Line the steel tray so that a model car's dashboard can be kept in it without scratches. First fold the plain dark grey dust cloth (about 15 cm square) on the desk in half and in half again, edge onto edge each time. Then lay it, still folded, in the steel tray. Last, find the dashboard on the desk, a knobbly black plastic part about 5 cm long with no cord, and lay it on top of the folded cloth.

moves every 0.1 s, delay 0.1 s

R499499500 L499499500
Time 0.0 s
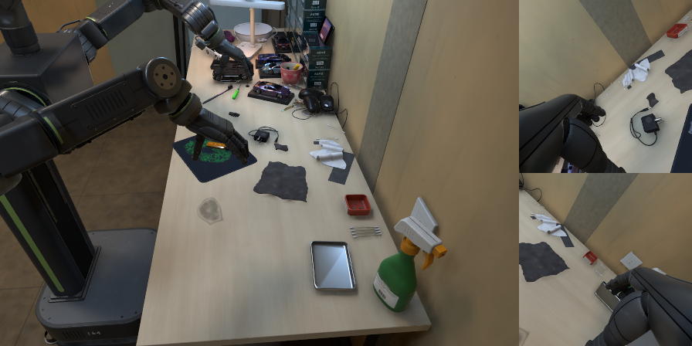C540 R478610397500600500600500508081t513490603i518589604m503590605r489590602l476588586e403571339 L479620511500600500400500492081t513510603i518411604m503410605r489410602l476412586e405573567

Rm500499500
Ri498500500m500484499r500491501l500498501
Ri496500500m500463488r500464495l502480506
Ri496500500m501452468r502446473l505455497
Ri497500500m502464463r502456456l506448473
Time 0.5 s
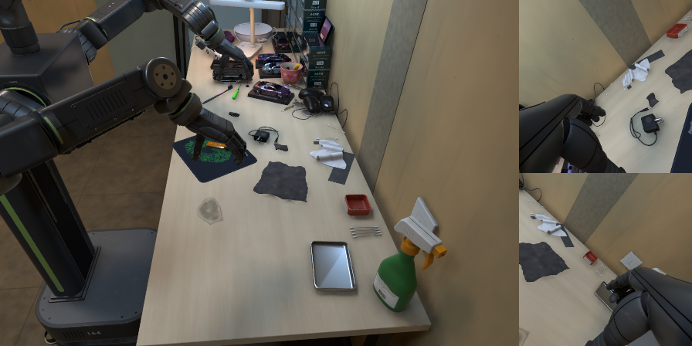C540 R478610397500600500600500508069t513490603i514589604m504553593r489554597l478567591e403571339 L479620511500600500400500492081t513510603i518411604m503410605r489410602l476412586e406573567

Rm502483472l504466460
Rm501496488
Rm500499494l500500487
Rm500500496r500500498l501500498
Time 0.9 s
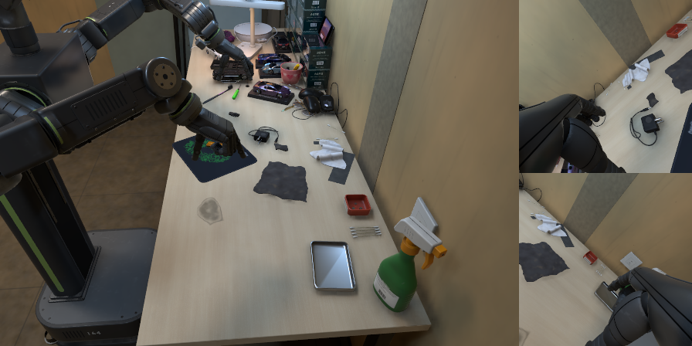C540 R478610397500600500600500508061t513489603i513589604m505537566r491533560l482532553e403571339 L479620511500600500400500492081t513510603i518411604m503410605r489410602l476412586e406573567

R499500502501500500500r500500498l500500498
R498500506504502501500
R498501515510504503500r500500498
R497501526519507506500
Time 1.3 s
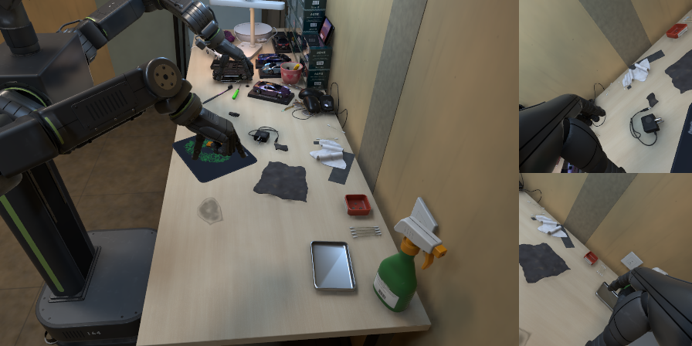C540 R478610398499600502600501507061t513489603i513589604m505537563r491533558l482532551e404571339 L479620511500600500400500492081t513510603i518411604m503410605r489410602l476412586e406573567

R497500538528511510500e509495507
R496498549537516515500r500500499e511493509
R496493558545522520500e514493511
R497487566552527527500e517495512
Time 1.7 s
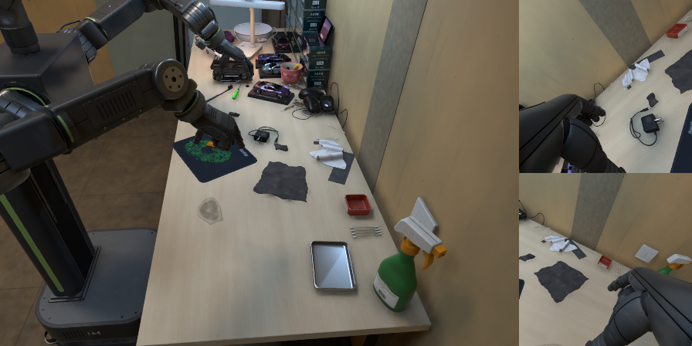C540 R477610412490594534599512496061t513489603i513589604m505537563r491533556l482532550e406570341 L479620511500600500400500492081t513510603i518411604m503410605r489410602l476412586e406573567

R501479570558533534500e520497514
R507471571563539543500e523497517
R515463568567544552500e524498519
R525459561570548561500e526499521
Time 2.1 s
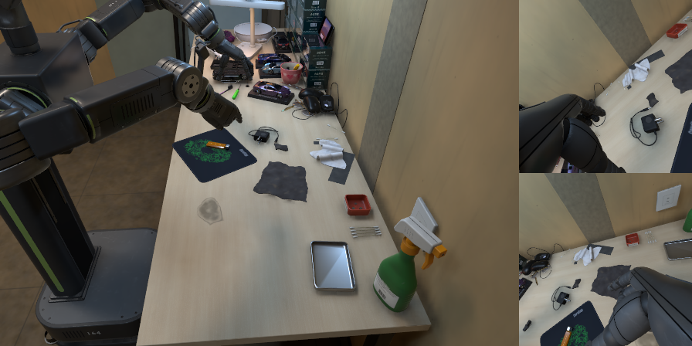C540 R477602436484547587580557483061t513489603i513589604m505537563r491533556l482532550e412568346 L479620511500600500400500492081t513510603i518411604m503410605r489410602l476412586e406573567

R536459551571551569500
R547464539572553577500
R556474527574554583500
R562489515575555587500
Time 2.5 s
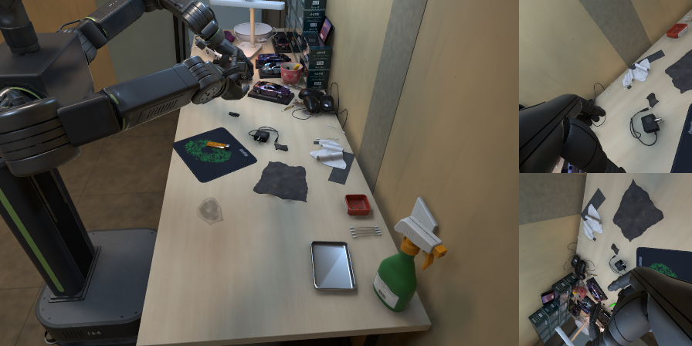C540 R491587453533476591513597521061t513489603i513589604m505537563r491533556l482532550e420568353 L479620511500600500400500492081t513510603i518411604m503410605r489410602l476412586e406572567

R563507506576556589500
R560524498576556588500
R553539493575558584500e527510534
R542551490572560579500e525510535
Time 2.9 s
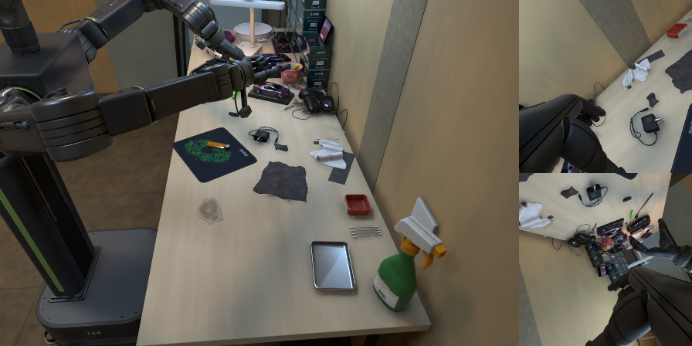C540 R513589454596494527476533591061t513489603i513589604m505537563r491533556l482532550e429570363 L479620511500600500400500492081t513510603i518411604m503410605r489410602l476412586e406572567

R529558489568562572500e523508537
R515561490563564564500e521508537
R502561492555565556500e518508536
R491558494547564549500e517509536
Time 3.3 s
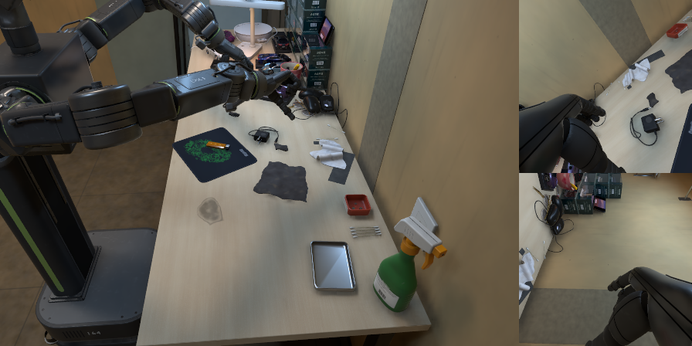C540 R523610449573568487546466582061t513489603i513589604m505537563r491533556l482532550e437572374 L479620511500600500400500492081t513510603i518411604m503410605r489410602l476412586e405573567

R483552496538561542500e514508534
R477545498530556535500e512508531
R474537499522549529500e509506527
R475530500516542523500e507506523
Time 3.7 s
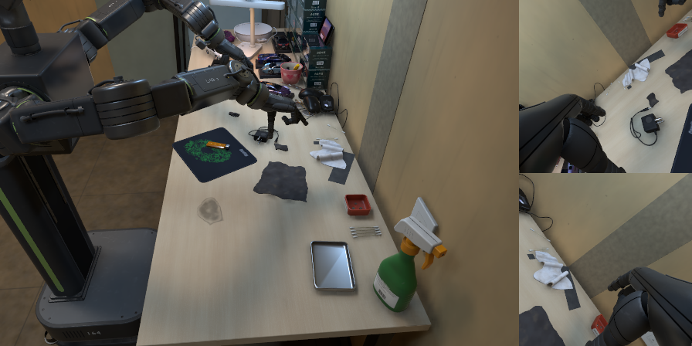C540 R516628448523597491596479518061t513489603i513589604m505537563r491533556l482532550e441575384 L479620511500600500400500492081t513510603i518411604m503410605r489410602l476412586e405573567

R478522500511533517500e505503519
R483514500507524512500
R489508500503514507500
R494503500501507504500
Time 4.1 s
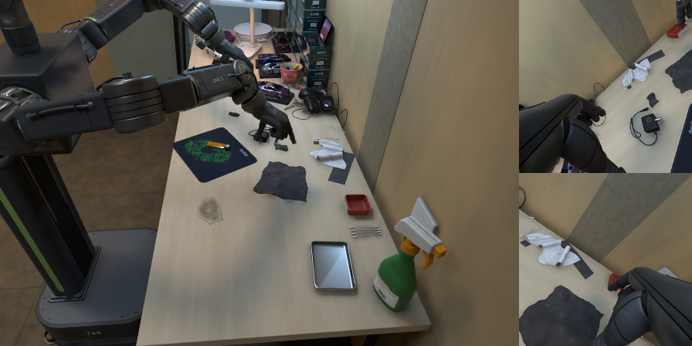C540 R509636449501600500598499479061t513489603i513589604m505537563r491533556l482532550e443576391 L479620511500600500400500492081t513510603i518411604m503410605r489410602l476412586e405572567

R497501499
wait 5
R499499499
R498499499
hold
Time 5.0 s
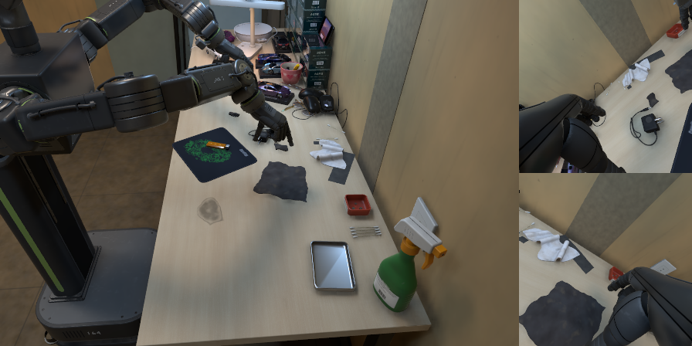C540 R508636449500600500597500477061t513489603i513589604m505537563r491533556l482532550e443576392 L479620511500600500400500492081t513510603i518411604m503410605r489410602l476412586e405573567

hold
R499499499
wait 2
R502504498t500504501i500496501
R507511498t500510501i500491501
R514524497t500511501i500488501
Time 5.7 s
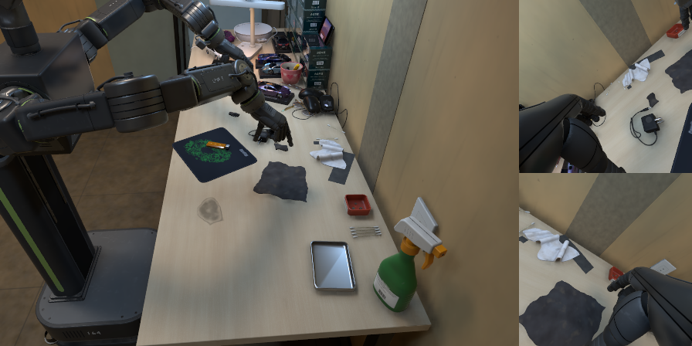C540 R508637449500600500597500477058t513491604i513586605m505537563r491533556l482532550e443576392 L479620511500600500400500492081t513510603i518411604m503410605r489410602l476412586e405573567

R521534496t500513500i500486500
R526543495t500512500i500487500
R528547494t500512500i500487500
R528548494501499499500t500513500i500488500e506535520
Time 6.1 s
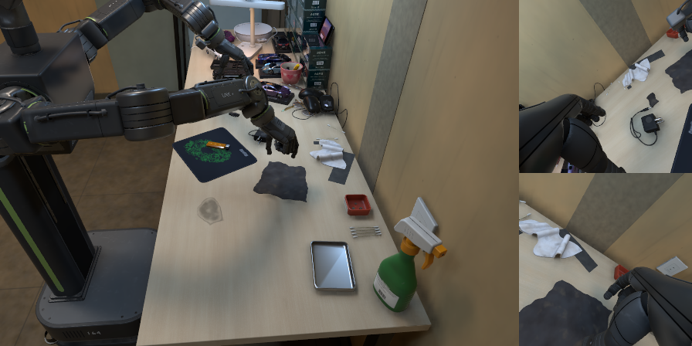C540 R515648447499600500597501477034t513507604i513570605m505537563r491533556l482532550e445583395 L479620511500600500400500492081t513510603i518411604m503410605r489410602l476412586e405573567

R526545494t500506500i500495500
R521536495t501523495i502479494m500500498r500500498l501501498
R516526496t500499500i500498500m500500499r500501499l501500500
R509515498t500499500m500500501
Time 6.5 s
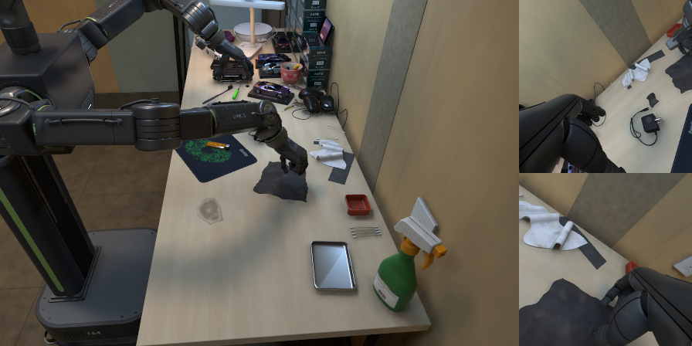C540 R524662446499600500598501478009t513523603i514553603m505537562r491533555l482533549e447594401 L479620511500600500400500492081t513510603i518411604m503410605r489410602l476412586e405573567

Rt499494502m500500501l500500501
Ri499503501
hold
hold
hold
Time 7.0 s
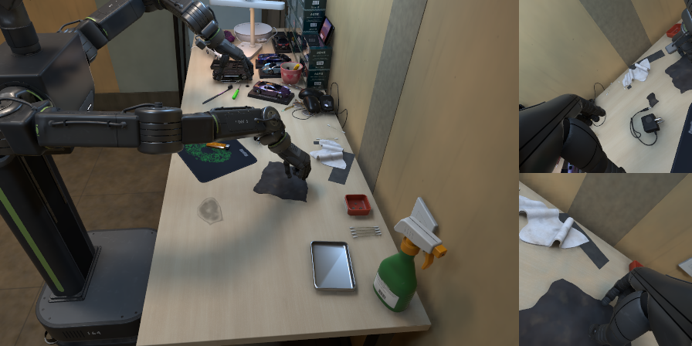C540 R526665446500600500598500478017t512519605i513559606m505537562r491534555l482533550e447598403 L479620511500600500400500492081t513510603i518411604m503410605r489410602l476412586e405573567

R499500499
R500501498
R501503497
R501504496
R502504495
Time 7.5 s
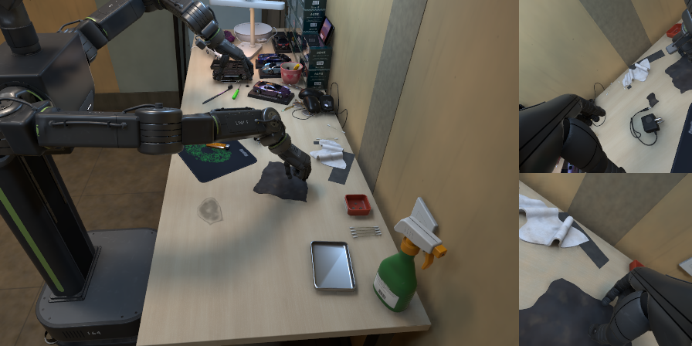C540 R526666445500600500598500478017t512519605i513559606m505537562r491534555l482533550e447598403 L479620511500600500400500492081t513510603i518411604m503410605r489410602l476412586e405573567

R502504495
R502504496
R501505496
R501505496
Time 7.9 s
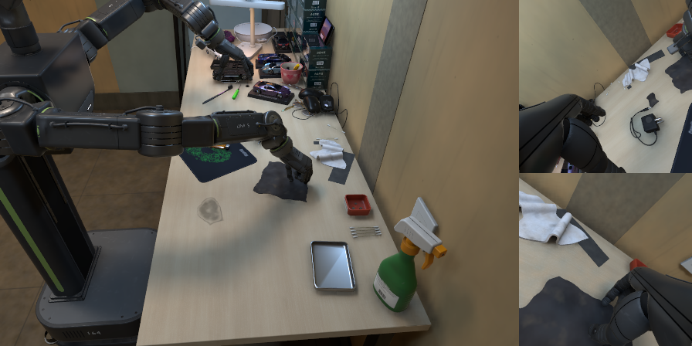C540 R527667444500600500598500478017t512519605i513559606m505537562r491534555l482533550e447600403 L479620511500600500400500492081t513510603i518411604m503410605r489410602l476412586e405573567

R501505495
R502504496
R499499500i500501500
R498499500
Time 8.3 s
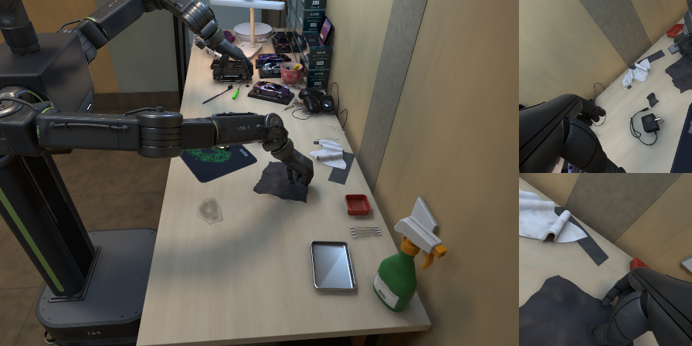C540 R528668443500600501598500478017t513518605i513559605m505537562r491534555l482533550e447601404 L479620511500600500400500492081t513510603i518411604m503410605r489410602l476412586e405573567

hold
hold
hold
Rt501500499
Rt501504500i500497500
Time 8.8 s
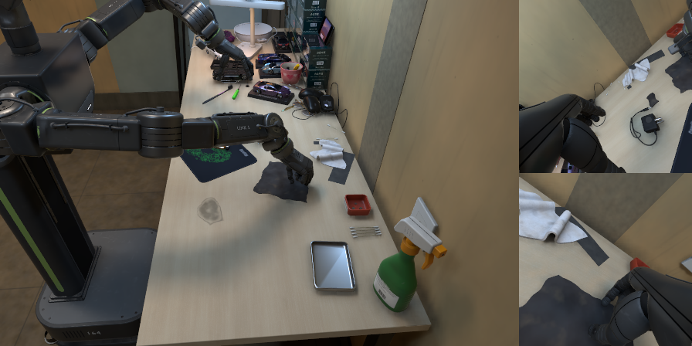C540 R528668444500600500598500478017t512519605i513560605m505537562r491534555l482533550e447601403 L479620511500600500400500492081t513510603i518411604m503410605r489410602l476412586e405573567

R498501500t500506500i500495500
R497502500t500504500i500495500
Rt500505500i500494500
Rt500504500i500494500
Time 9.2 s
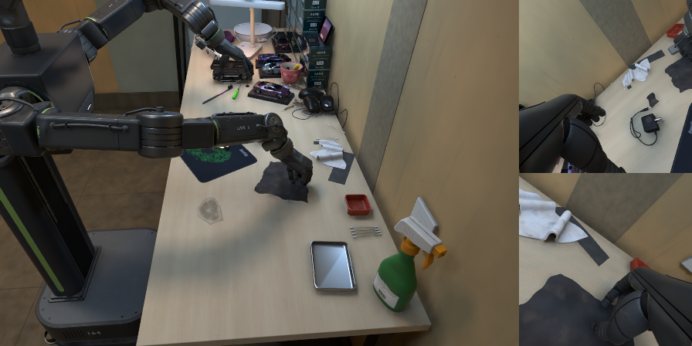C540 R527668444500600500598500478010t513524605i513556606m505537562r491534555l482533550e447601403 L479620511500600500400500492081t513510603i518411604m503410605r489410602l476412586e405573567

Rt500504500i501494500
Rt500505500i501493500
Rt500505500i501493500
Rt500505500i501493500
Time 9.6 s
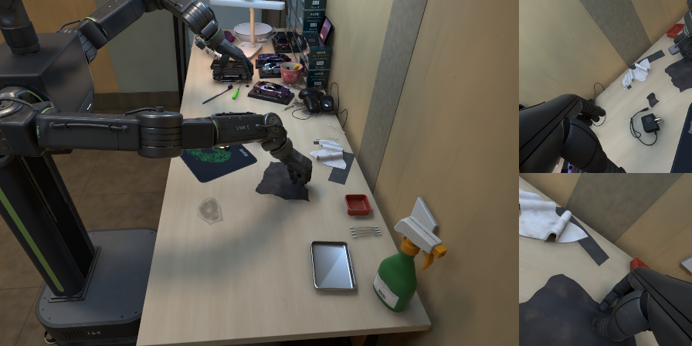C540 R527668444500600500598500478003t513528605i513550606m505537562r491534555l482533550e447601403 L479620511500600500400500492081t513510603i518411604m503410605r489410602l476412586e405573567

R498499499t500505500i501492499
R497495500t500505500i501492498
R496487500500500499500t500506500i501492498
R493480501499500496500t500507499
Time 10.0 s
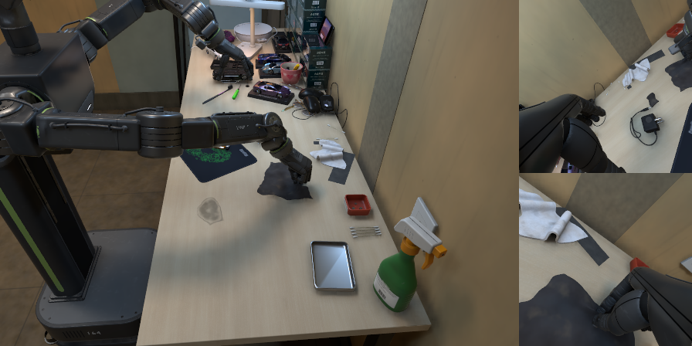C540 R527667444500600500598500478000t513531605i514544606m505537562r491534555l482533550e447600403 L479620511500600500400500492081t513510603i518411604m503410605r489410602l476412586e405573567

R489474502497500491500i501496499
R484473503496501486500t501511497i502490497m500500498r500500499l500500499
R481475503495501482500t501510496m500500497r500500497l500500498
R478479504495501479500e497479488
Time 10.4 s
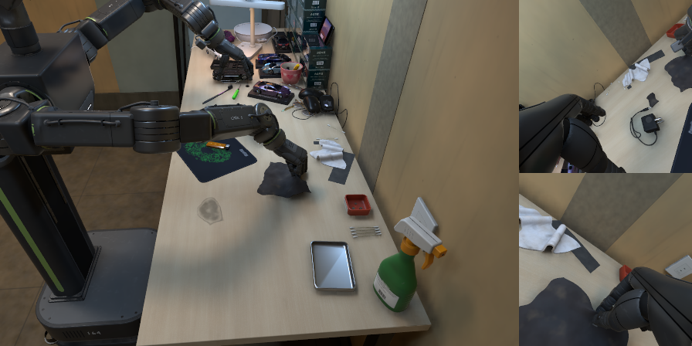C540 R524660445511599497597489478000t513532606i514544606m505537561r491534555l482533550e447594399 L479620511500600500400500492081t513510603i518411604m503410605r489410602l476412586e405573567

R477485505495500478500m500500497l501500498e498484494
R476490505495500478500m500500497r500500498l501500498e499491498
R475497506496500481500r500500498e500497502
R475502506496500484500t500511497m500500498l500500498
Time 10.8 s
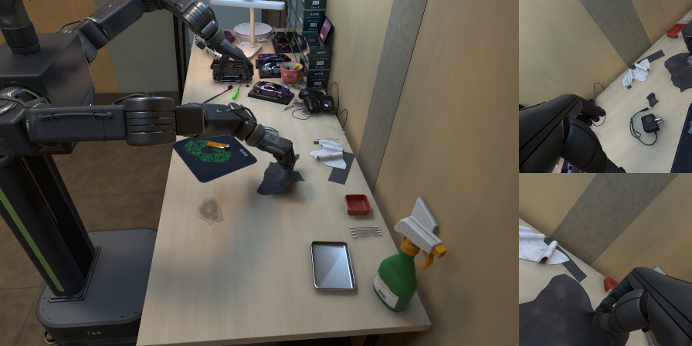C540 R518655446535593492591464479000t513531605i515543606m505537558r492534552l482533547e446588395 L479620511500600500400500492081t513510603i518411604m503410605r489410602l476412586e405573567

R478506505498500489500r500501498
R483506504l500501499
R489505502l500501499
hold
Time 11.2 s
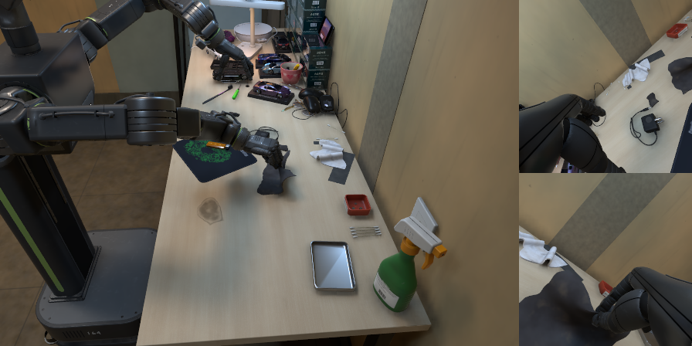C540 R511656448546588490586453480000t513532606i515544606m505537556r492535550l482534545e446589396 L479620511500600500400500492081t513510603i518411604m503410605r489410602l476412586e405573567

hold
hold
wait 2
R499501499500496500500
R498503500500492500500
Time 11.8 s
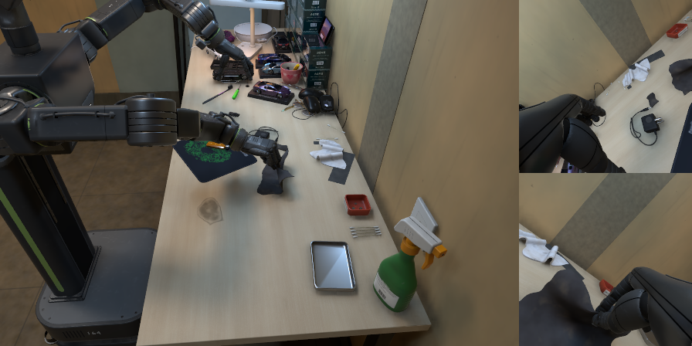C540 R511657448546588490586453480000t513532606i515544606m505537556r492535550l482534545e446589396 L479620511500600500400500492081t513510603i518411604m503410605r489410602l476412586e405573567

R496507500500487500500
R495510500500485500500
R494513500500487502500
R494514500500491505500
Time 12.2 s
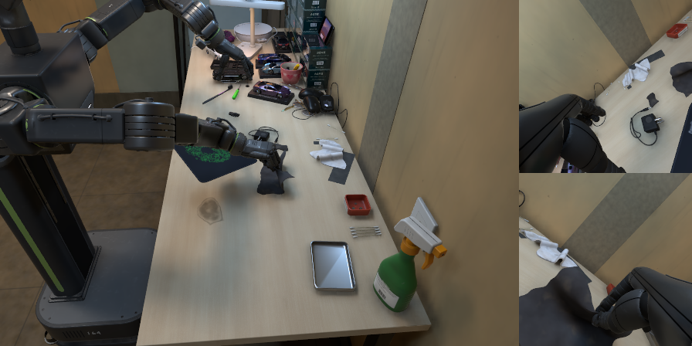C540 R510659448547588496588453492000t513532606i515544606m505537556r492535550l482534545e446590393 L479620511500600500400500492081t513510603i518411604m503410605r489410602l476412586e405573567

R496513500501495508500e499507492
R498509500501498509500e499507493
R499505499
R499502499500500504500
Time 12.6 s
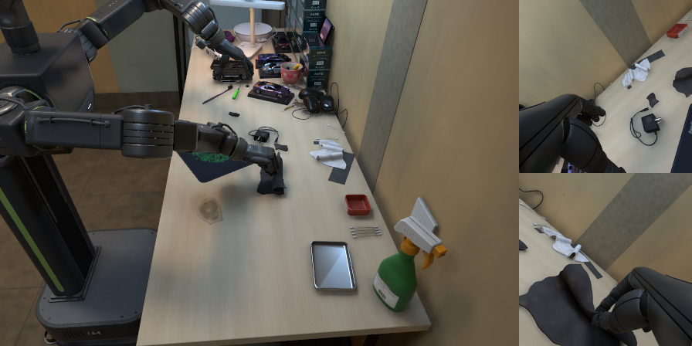C540 R509663448540592499592460497000t513532606i515544606m505537556r492535550l482534545e446592390 L479620511500600500400500492081t513510603i518411604m503410605r489410602l476412586e405572567

hold
hold
R499499500
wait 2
Rt500510497
R499500500501500501500t500505498i500496499m500500501r500500501l500500501
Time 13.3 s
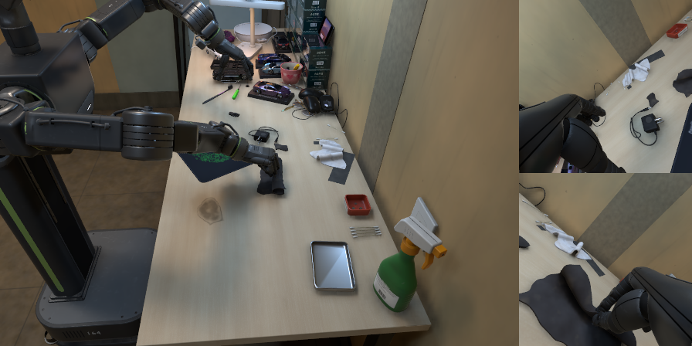C540 R508664448537593498593463497000t513532606i515544606m505537556r492535550l482534545e446592389 L479620511500600500400500492081t513510603i518411604m503410605r489410602l476412586e405573567

R499501500501500502500t500496499i499506500m500500504r500500503l501499502
R499502499501500503500t500490499i498513500m500500505r500499503l501498503
R499498499500500506500t500489499i498514499m500500505
R499492499500500510500r500500502l500499502
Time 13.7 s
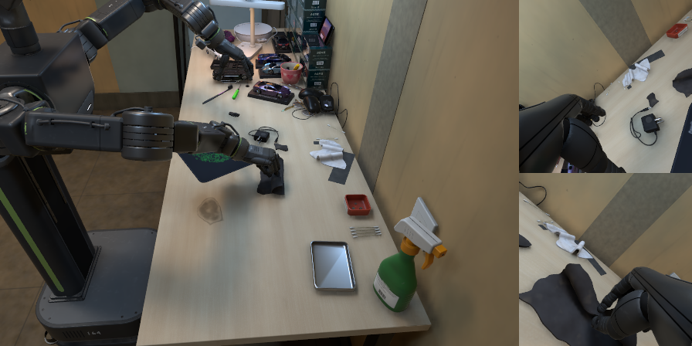C540 R508665448535594499594465497005t513527605i514551606m505537560r492534552l482533547e446592389 L479620511500600500400500492081t513510603i518411604m503410605r489410602l476412586e405573567

R499483499500500517500t500496500r500500502
R498478499501499523500t500499500i500501500l500500501
R499477499501494524500r500500502
R500480500501488521500l500501501
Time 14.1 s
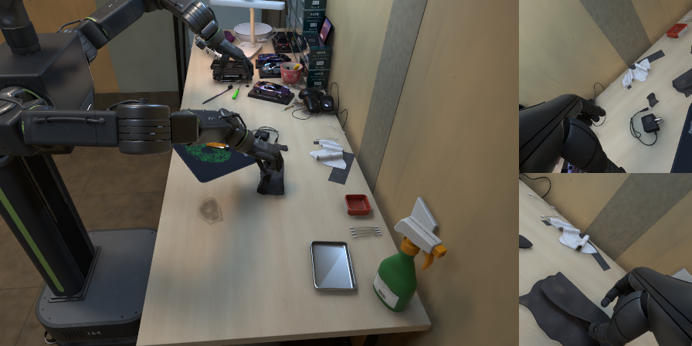C540 R508660448517599499599483497014t513521604i513558605m505537562r492534554l482532549e445588389 L479620511500600500400500492081t513510603i518411604m503410605r489410602l476412586e405573567

R501486500500479514500r500500501
R502491500500472508500e496496488
R501495499500467503500e497500487
R501497499500465501500
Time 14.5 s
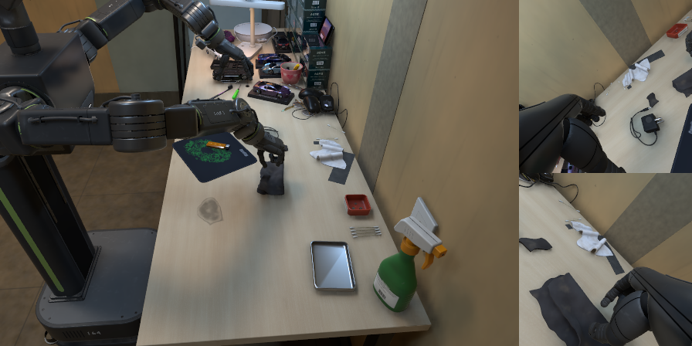C540 R508656448500600500598500520014t513521604i513558605m505537562r492534555l482533550e444584386 L479620511500600500400500492081t513510603i518411604m503410605r489410602l476412586e405573567

R501498499500464500500
R502499499500464500500
R502499499500464499500
R502499499500464499500
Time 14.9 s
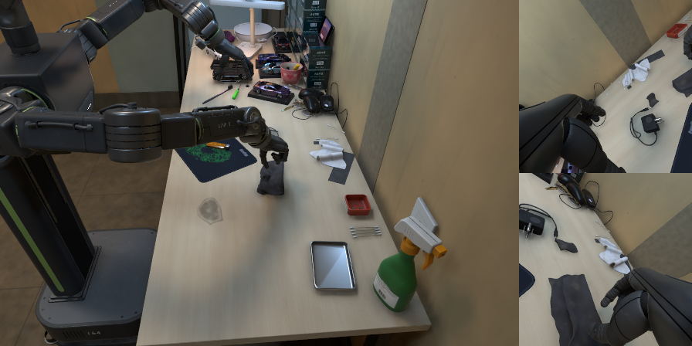C540 R508655448499600500582501557014t513521604i513558605m505537562r492534555l482533550e443586381 L479620511500600500400500492081t513510603i518411604m503410605r489410602l476412586e405572567

R501499499500464499500
R501499499500464500500
R501498499501463500500
R501499500501463500500
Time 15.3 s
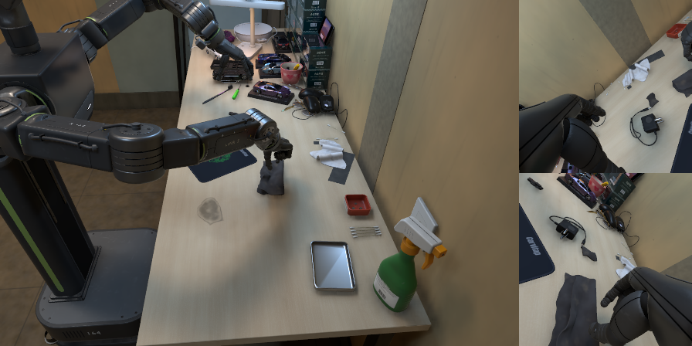C540 R509655448499600499554501584014t513521604i513558605m505537562r492534555l482533550e443595380 L479620511500600500400500492081t513510603i518411604m503410605r489410602l476412586e405572567

R501499500501464500500
R500499500500467499500
R500499500500473499500
R499499500500480499500
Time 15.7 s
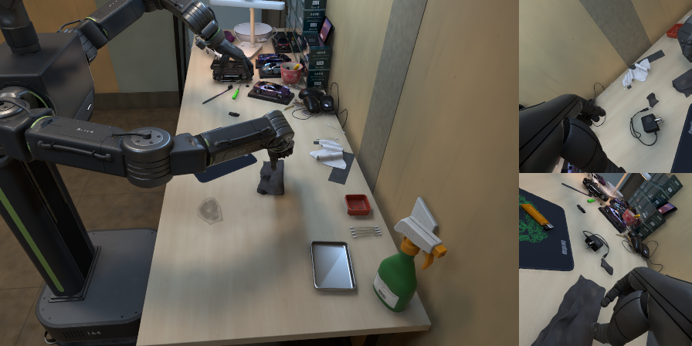C540 R510655448499600500517500598014t513521604i513558605m505537562r492534555l482533550e445603386 L479620511500600500400500492081t513510603i518411604m503410605r489410602l476412586e405572567

hold
R499499499500495500500
hold
hold
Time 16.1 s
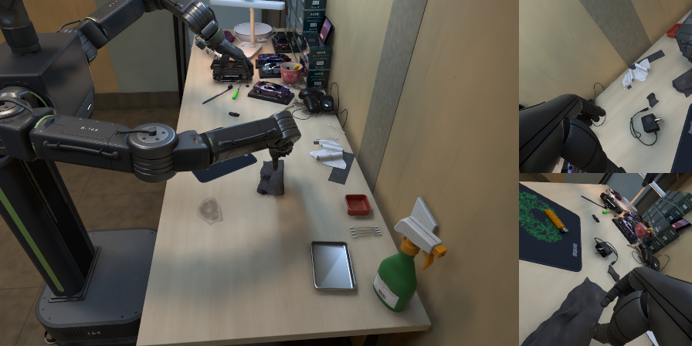C540 R510655448500600500504500600014t513521604i513558605m505537562r492534555l482533550e446604392 L479620511500600500400500492081t513510603i518411604m503410605r489410602l476412586e405572567

hold
R501503501500500498500
R504508503500500496500
R509516506500500493500
R512521508499500492500
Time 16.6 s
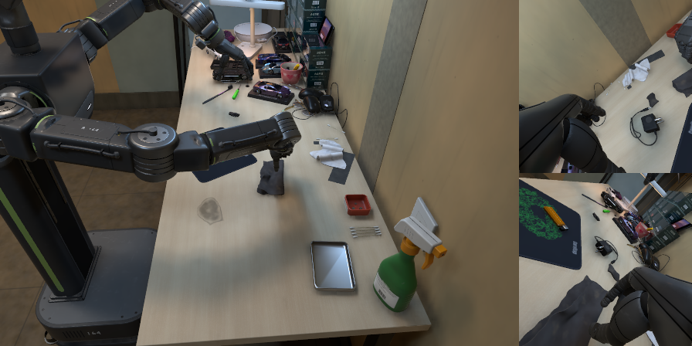C540 R511656449502600500504500600014t513521604i513558605m505537562r492534555l482533550e446605393 L479620511500600500400500492081t513510603i518411604m503410605r489410602l476412586e405572567

R510523507499500492500
R507522504
R503519502e499508512
R500517500e500506511
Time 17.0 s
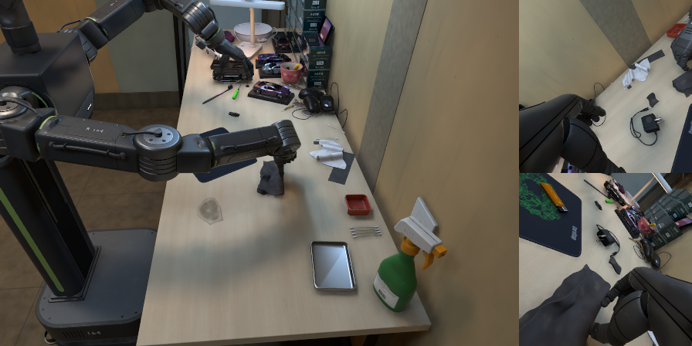C540 R515664451509600500504500600014t513521604i513558605m505537562r492534555l482533550e446608397 L479620511500600500400500492081t513510603i518411604m503410605r489410602l476412586e405572567

R499512500500500499500e500505508
R499508499
hold
R498501499
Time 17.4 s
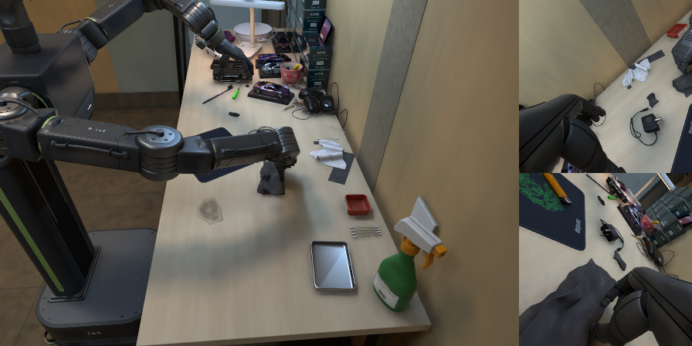C540 R515668451510600500504500600014t513521604i513557605m505537562r492534555l482533550e446610400 L479620511500600500400500492081t513510603i518411604m503410605r489410602l476412586e405573567

R497497499
R496492499
R495487500
R495485499
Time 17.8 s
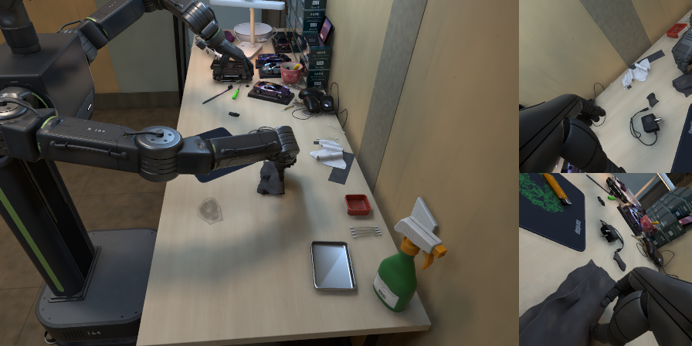C540 R515667451510600499504500600014t512521604i513557605m505537562r492534555l482533550e446610399 L479620511500600500400500492081t513510603i518411604m503410605r489410602l476412586e405573567

R495488500
hold
hold
hold
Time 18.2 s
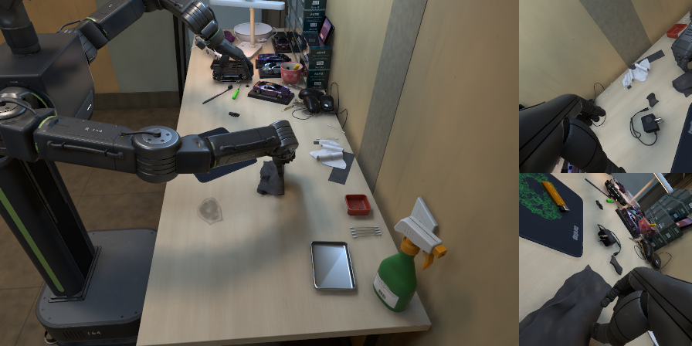C540 R514664451510600499504500600014t512521604i513557605m505537562r492534555l482533550e446608396 L479620511500600500400500492081t513510603i518411604m503410605r489410602l476412586e405573567

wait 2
R497499499t500497500i500504500
R496499499500500501500t500493500i500507500
R494500499500500503500
R492502500501500504500
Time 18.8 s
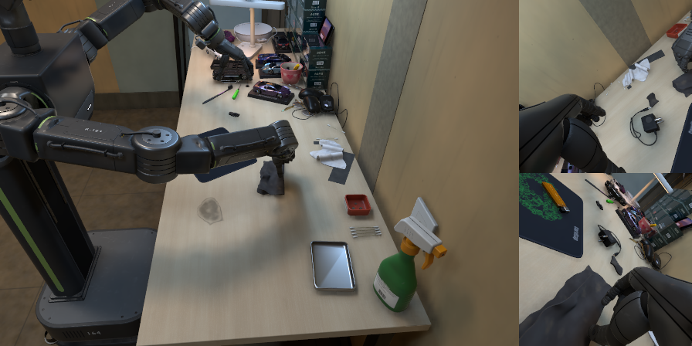C540 R514663451509600499504500600020t512517604i513562605m505537562r492534555l482533550e446608395 L479620511500600500400500492081t513510603i518411604m503410605r489410602l476412586e405573567

R492504500501500504500
R493507500
R495509500500500502500
R497511500
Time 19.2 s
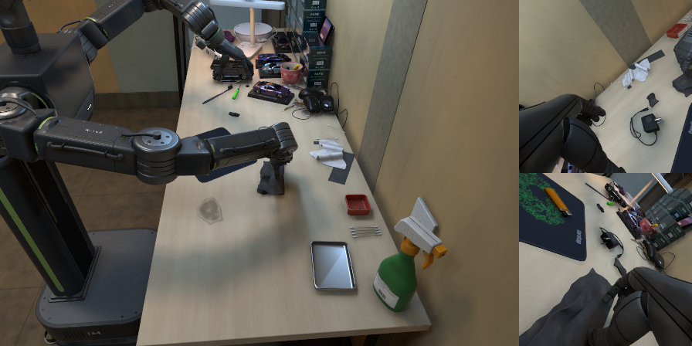C540 R512665451505600500504500600024t512514604i513564605m505537562r492534555l482533550e446609395 L479620511500600500400500492081t513510603i518411604m503410605r489410602l476412586e405573567

R498509500
R499507499
hold
hold
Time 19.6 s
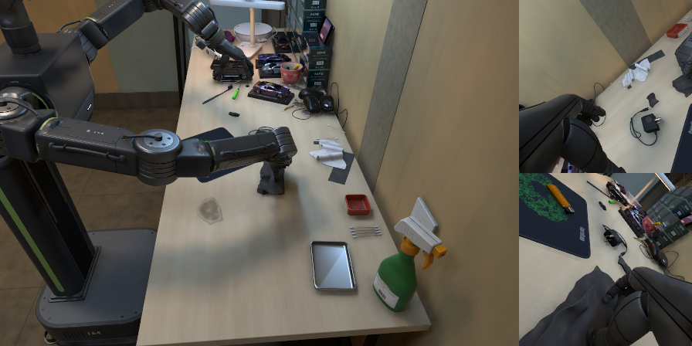C540 R511668451505600500504500600024t512514604i513564605m505537562r492534555l482533550e446610396 L479620511500600500400500492081t513510603i518411604m503410605r489410602l476412586e405573567

hold
hold
Rt501505500i500496500
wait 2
Rt500505500i500496500
